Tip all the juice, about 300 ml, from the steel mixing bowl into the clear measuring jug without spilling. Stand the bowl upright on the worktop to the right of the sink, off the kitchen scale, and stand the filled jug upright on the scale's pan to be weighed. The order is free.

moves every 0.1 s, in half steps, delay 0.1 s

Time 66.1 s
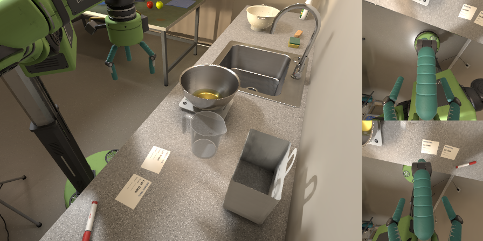C545 R467585386500600500532500405102e424540331 L453557456500600500532500405102e426526515

hold
R502500499
R506504498502498499500
R511510495505496497500
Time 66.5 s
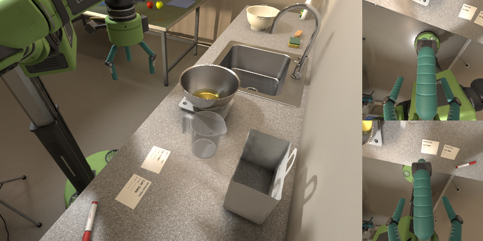C545 R467585386500600500532500405102e424540331 L453557456500600500532500405102e426526515

R521518491509494496500e503538486
R529528490513492494500e503550483
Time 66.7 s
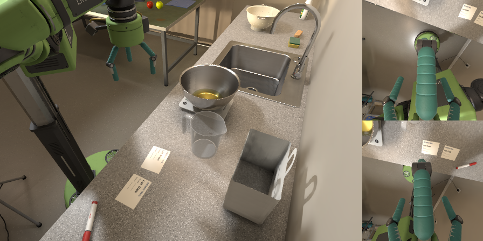C545 R468585385501600501533501406102e425542331 L453557456500600500532500405102e426526515

R538538492514488493500e508562483
R544548498518484491500e515578486
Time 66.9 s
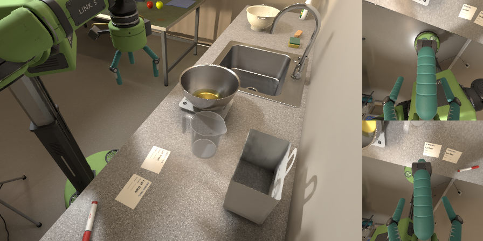C545 R470587384502600505535504407102e425546329 L453557456500600500532500405102e426526516

R550556508517478489500e521590489
R556564520517474486500e535596499
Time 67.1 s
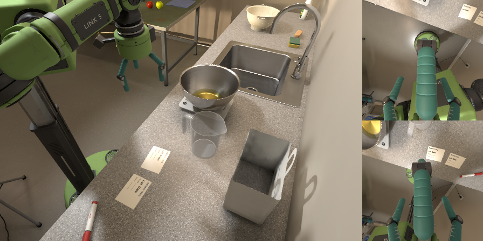C545 R474592384505599511540508409102e426553328 L453557456500600500532500405102e426526516

R560570537516468485500e544604509
R562572558515462483500e555606526
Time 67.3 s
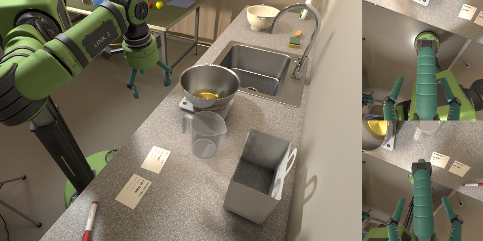C545 R479597385507598517548512413102e429562327 L453557456500600500532500405102e426526516

R563570578512456482500e564600539
R559564598507452478500e571588554
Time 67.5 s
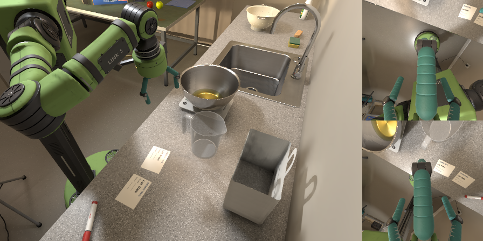C545 R485604390510597523558514420102e433573329 L453557456500600500532500405102e426526516

R556554614504448476500e577574567
R550544627501444473500e576564577
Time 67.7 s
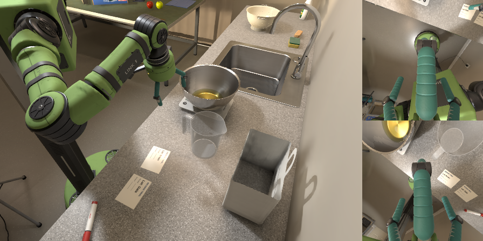C545 R491611398511595528570512430102e440581334 L453557456500600500532500405102e426526515

R543530635499444469500e576548584
R534520636495444467500e570534586
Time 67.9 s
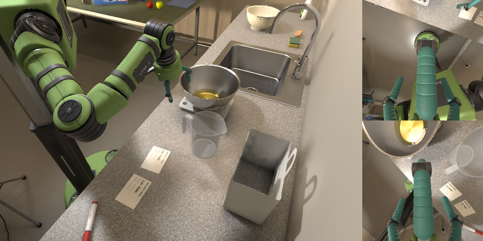C545 R495615409514594531582506444102e448588341 L453557456500600500532500405102e426526515

R525510629493448467500e565518584
R517502621491452468500e557506580
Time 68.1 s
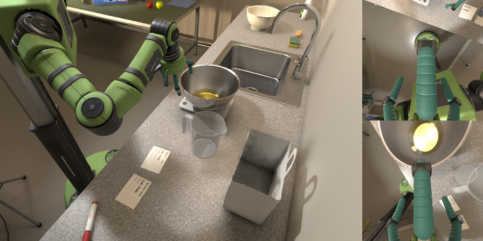C545 R499617422517593532592497460102e455591349 L453557456500600500532500405102e426526515

R510496606492458469500e546500570
R506492589492464474500e536498562
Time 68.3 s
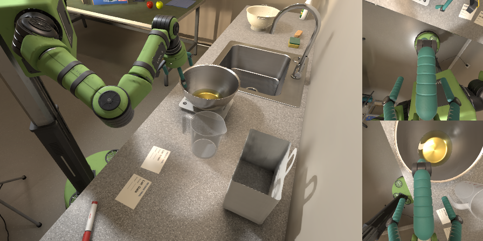C545 R501618434521592533596486475102e460592357 L453557456500600500532500405102e426526515

R503492567494472480500e527496549
R502494547496480486500e517496534
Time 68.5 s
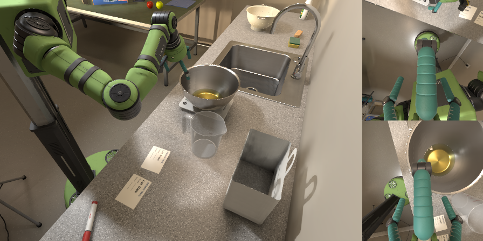C545 R501617443525591533597477488102e464592364 L453557456500600500532500405102e426526515

R500498526497488492500
R501498509499496496500
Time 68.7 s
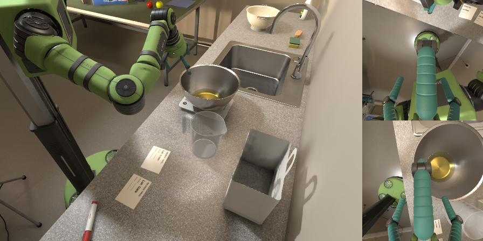C545 R502617448527590533596472496102e466592367 L453557456500600500532500405102e426526515

hold
R499500498
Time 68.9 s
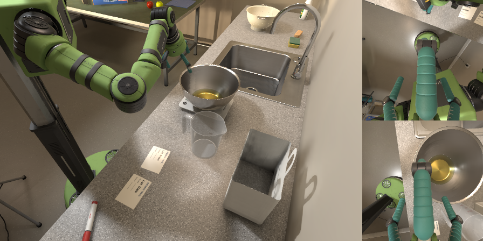C545 R502617449528590533596471498102e467592369 L453557456500600500532500405102e426526516

hold
hold
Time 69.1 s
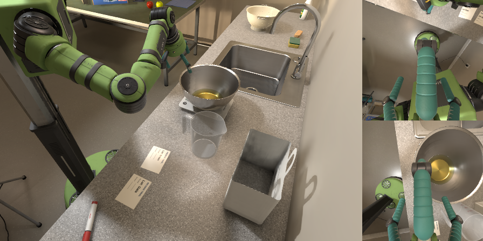C545 R502617449529590533596471498102e466592368 L453557456500600500532500405102e426526516

R500516500500500500493
R500534500500500500481
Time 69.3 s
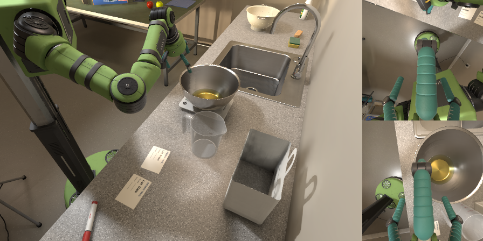C545 R502617449529590533596471498102e466592368 L453557456500600500532500405102e426526516

R500558500
R503570501500500500483
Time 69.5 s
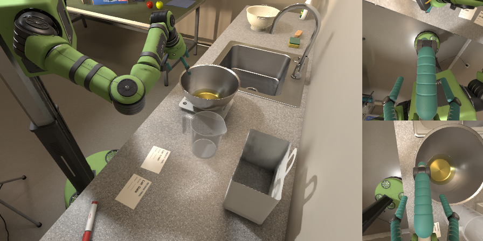C545 R502620449529590533596470498084e466593368 L453557456500600500532500405102e426526516

R506580501
R507580500500500500493
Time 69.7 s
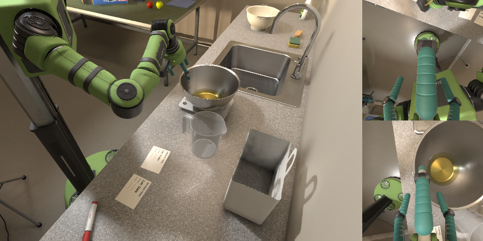C545 R502625449528590533596471498074e464595367 L453557456500600500532500405102e426526516

R507576500
R507566500500500500492
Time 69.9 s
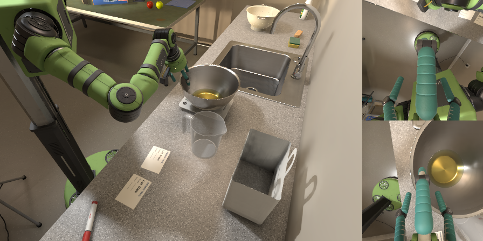C545 R503635449528590533596471498068e463599367 L453557456500600500532500405102e426526516

R507554500
R504540499502500499496
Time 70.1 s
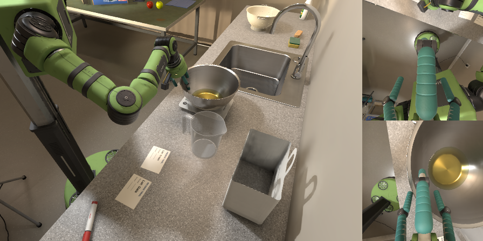C545 R503641449528590533596471498060e462601367 L453557456500600500532500405102e426526516

R502526499
R499516498
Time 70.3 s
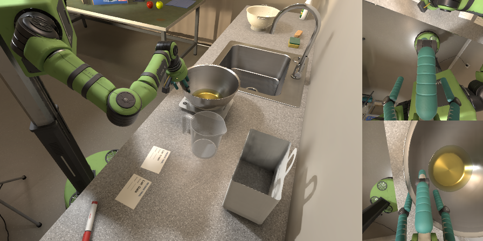C545 R504645449528590534596471498056e461603367 L453557456500600500532500405102e426526516

R500508500
hold
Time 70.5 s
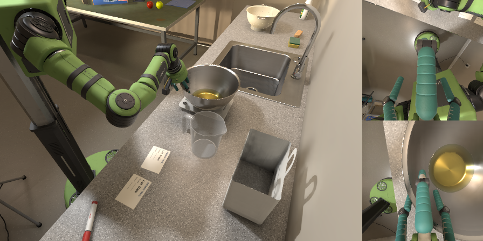C545 R504646449529590534596471497056e460603366 L453557456500600500532500405102e426526516

hold
R498500501500500500460
R500500500500500500460
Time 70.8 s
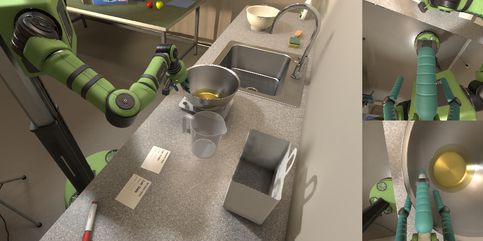C545 R504646449529590534596470497056e460604366 L453557456500600500532500405102e426526516

R500500500500500500460
R500500500500500500460
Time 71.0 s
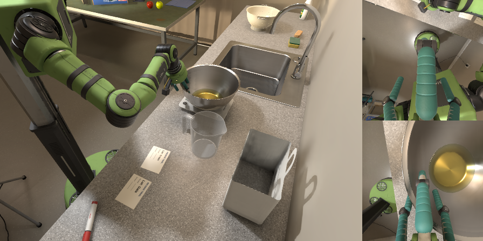C545 R504646449529590534595470497046e460604366 L453557456500600500532500405102e426526516

R500498500500500500475
hold
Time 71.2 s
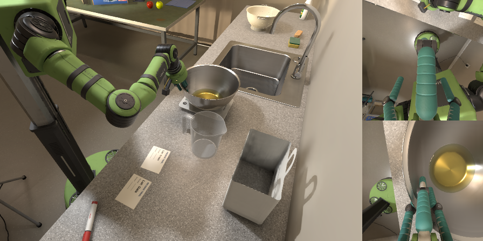C545 R504646449529590534596470498025e460604366 L453557456500600500532500405102e426526516

hold
hold
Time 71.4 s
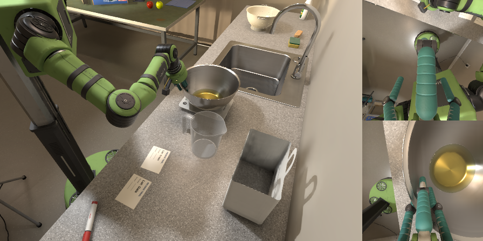C545 R504646450529590534595470498024e460604366 L453557456500600500532500405102e426526516

R499496498
R499490498
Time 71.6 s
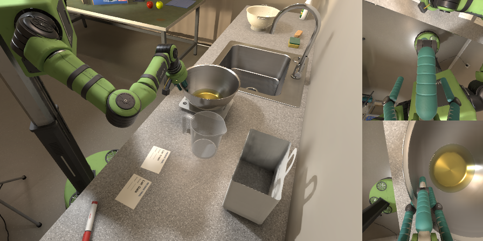C545 R504646449529590534595470498024e460604366 L453557456500600500532500405102e426526516

R500482500
R500472500
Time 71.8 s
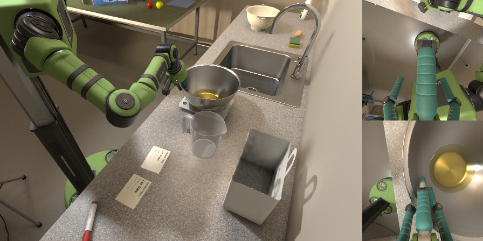C545 R504646449528590534596471498024e460603366 L453557456500600500532500405102e426526516

R501466502
R501462502
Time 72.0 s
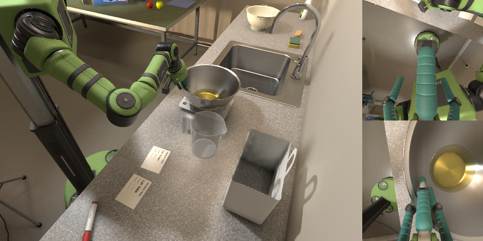C545 R503644449526590534596473498024e461603367 L453557456500600500532500405102e426526516

R500468500
R499476498
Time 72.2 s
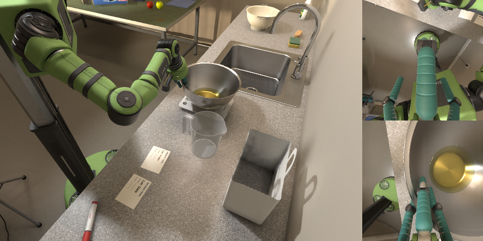C545 R504641449526590534596473497024e461602367 L453557456500600500532500405102e426526516

R499486498
R500490500500500493500
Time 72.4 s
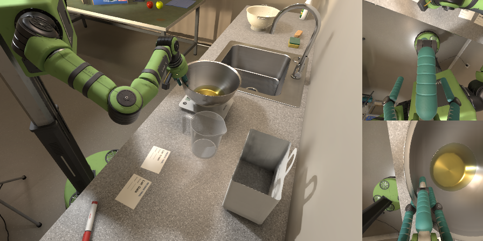C545 R504639449526590534596473498024e462601367 L453557456500600500532500405102e426526516

hold
R500496500499500491500
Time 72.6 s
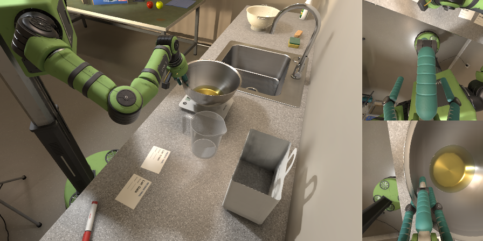C545 R504639449527590534596473497024e462601367 L453557456500600500532500405102e426526516

hold
hold
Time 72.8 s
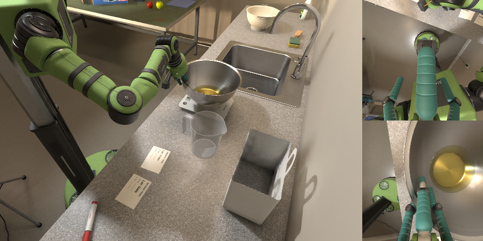C545 R504639449527590534596472497024e462601367 L453557456500600500532500405102e426526516

R497484499499504496500
R496472501499510498500
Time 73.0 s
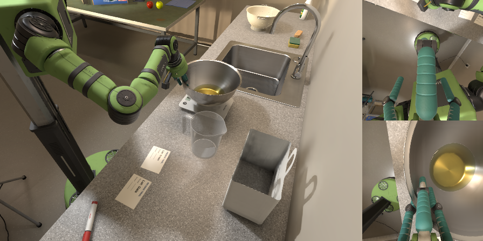C545 R504639449528590534596471497024e462601367 L453557456500600500532500405102e426526516

R494456502501516502500
R492450503502520503500
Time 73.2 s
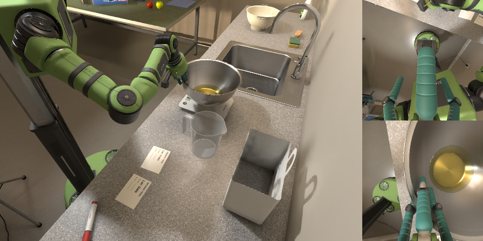C545 R504637449528590532596472495024e462600367 L453557456500600500532500405102e426526516

R492442503502526506500
R495438503502530506500
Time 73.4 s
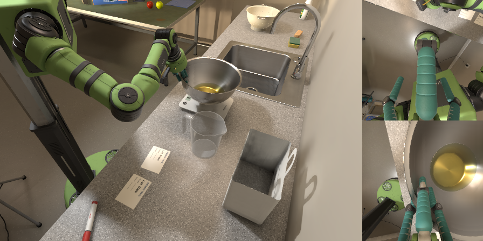C545 R503633450528591531596475488024e463599368 L453557456500600500532500405102e426526516

R495438503504532509500
R496440501505532511500
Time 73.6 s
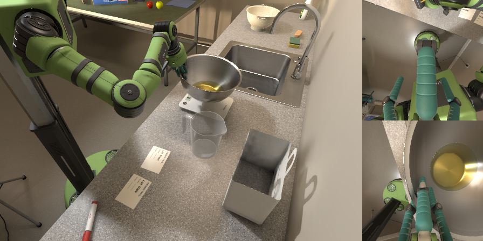C545 R502628450527592529595479479024e465597371 L453557456500600500532500405102e426526516

R497444499506532513500
R499448496506532513500
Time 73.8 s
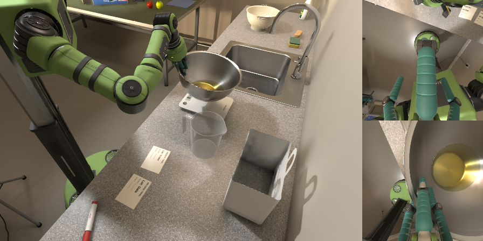C545 R502622450525593528593484468024e467596373 L453557456500600500532500405102e426526516

R502450496508532512500
R503452493509534511500e510478508
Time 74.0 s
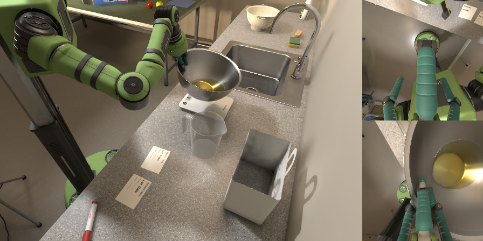C545 R502618450523594527590491458024e468594375 L453557456500600500532500405102e426526516

R506452494509534511500e509476503
R506454491509534511500e509470499
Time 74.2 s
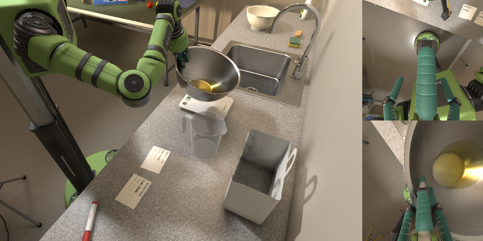C545 R502613450520594528585497448024e469593376 L453557456500600500532500405102e426526516

R511452491511532510500e508466495
R511452488511532510500e506468491
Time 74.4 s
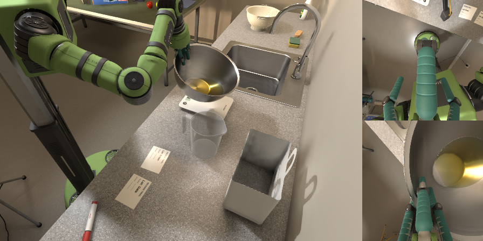C545 R503610449519594529579504438024e470590375 L453557456500600500532500405102e426526516

R515454486514532510500e503474491
R513454484514534510500e503480493
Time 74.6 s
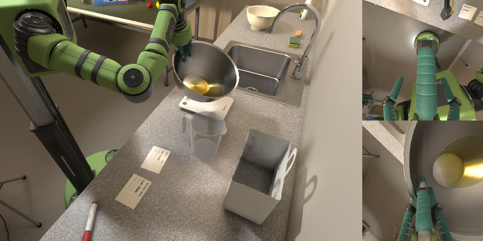C545 R504605448518593532571510431024e470588374 L453558456500600500532500405102e426526516

R517456482513534508500e501482490
R517458479513534508500
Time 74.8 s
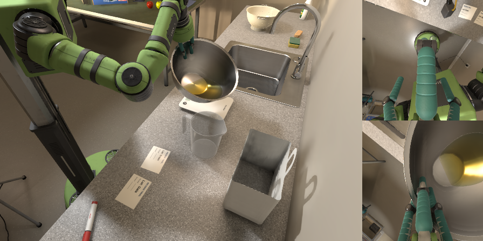C545 R506602447517592535562518424024e470586373 L453557456500600500532500405102e426526516

R518460476514532507500
R517466475516530506500
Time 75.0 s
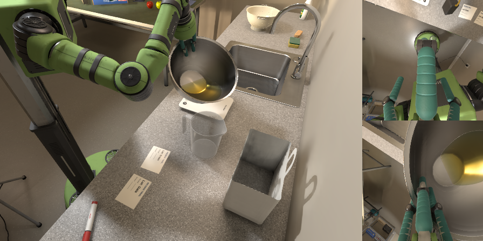C545 R508598445518591538553524418024e470585372 L453557456500600500532500405102e426526515

R516472470515530505500
R516476470515528505500
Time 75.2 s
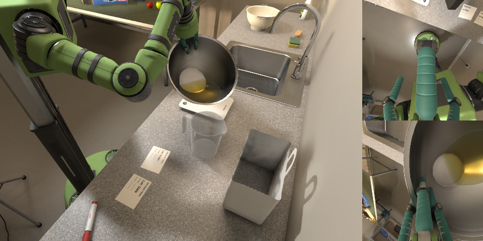C545 R509595443519589542543531415024e469585370 L453557456500600500532500405102e426526516

R513482472512524504500
R509486477508518505500
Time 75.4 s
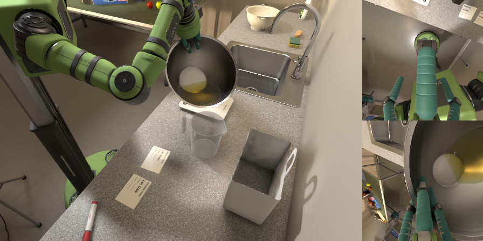C545 R511593441521587544536535414024e468585367 L453557456500600500532500405102e426526516

R506490484504514502500
R504492488501510502500
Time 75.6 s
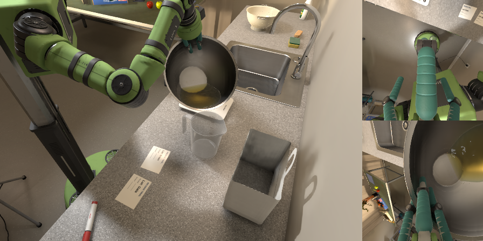C545 R512592437523585548528541413024e467585365 L453557456500600500532500405102e426526516

hold
R499496496498502501500
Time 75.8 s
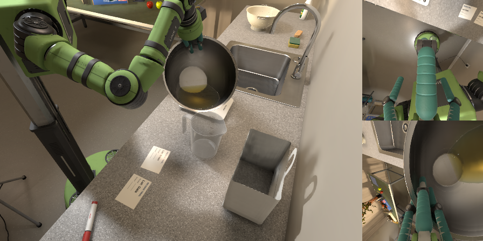C545 R513591436523584548524543413024e466585364 L453557456500600500532500405102e426526516

hold
hold
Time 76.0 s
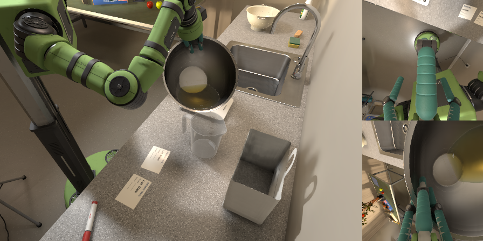C545 R513591436523584548523544413024e466585364 L453557456500600500532500405102e426526516

hold
hold
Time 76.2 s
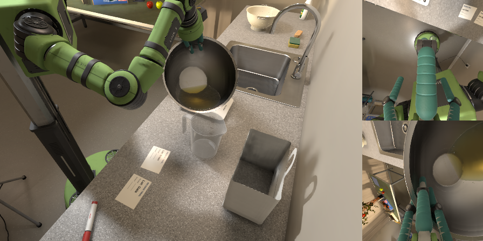C545 R513591436523584549523544413024e466586364 L453557456500600500532500405102e426526516

hold
R496494501496500501500
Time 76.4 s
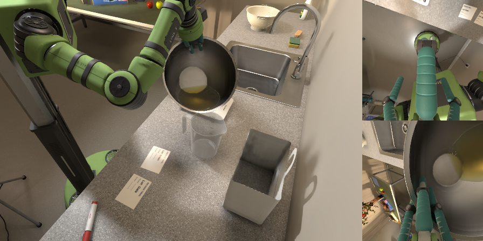C545 R513591436523584549523544413024e466586364 L453557456500600500532500405102e426526516

hold
hold
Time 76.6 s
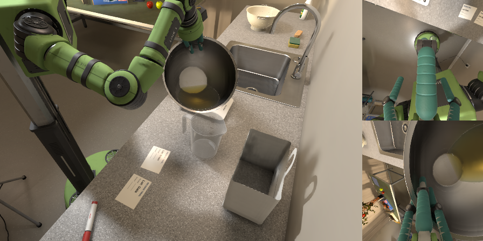C545 R513591436523584548523544413024e466585364 L453557456500600500532500405102e426526516

hold
hold
